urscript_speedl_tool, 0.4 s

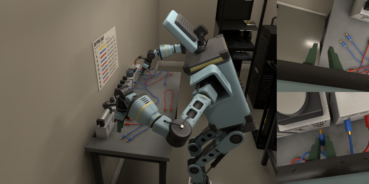R -2 867 1926, -41 91 9, 21 0 98, 13. L -123 729 948, -16 99 4, 21 0 98, 28. Base. Camera 916, -2 48 88, 100 4 0

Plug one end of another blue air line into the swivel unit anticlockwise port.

speedl(in_tool([0.028, 0.001, 0.014, -0.02, 0.00, -0.01]), a=5) # right
rq_move(254) # right
speedl(in_tool([0.000, 0.000, 0.000, 0.00, 0.00, 0.00]), a=5) # left
rq_move(189) # left
set_base([0.000, 0.000, 0.000])
